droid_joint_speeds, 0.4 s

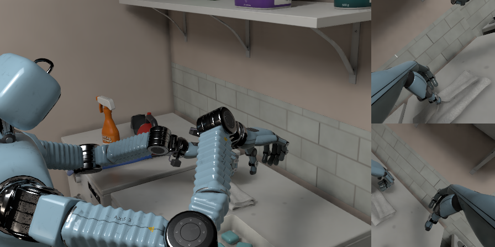R joints 69 61 -31 104 56 -73 36, 661 -150 195, 11 3 -99, 96 26 11, 44, tips 16 59 128, 25 119 128, 6 119 127, -11 120 122, -28 123 106. L joints 56 41 -35 104 21 -68 46, 684 75 64, 21 -4 -98, -96 17 -21, 30, tips 16 -65 129, 25 -112 127, 7 -112 127, -11 -113 123, -28 -115 106. Torso joints 303. Camera 22 -982 695, 43 84 -34, 88 -47 -6

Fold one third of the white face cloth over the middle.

[0.00, 0.00, 0.00, 0.00, 0.00, 0.00, 0.00, 0.59, 0.000, 0.000, 0.000, 0.000, 0.000, 0.000, 0.000, 0.000, 0.000, 0.000, 0.000, 0.000, 0.000, 0.000, 0.000, -0.12, -0.03, -0.02, 0.03, -0.20, 0.12, 0.08, 0.72, 0.002, -0.004, 0.000, 0.000, 0.000, 0.000, 0.000, 0.000, 0.000, 0.000, 0.000, 0.000, 0.000, 0.000, 0.000, 0.000]
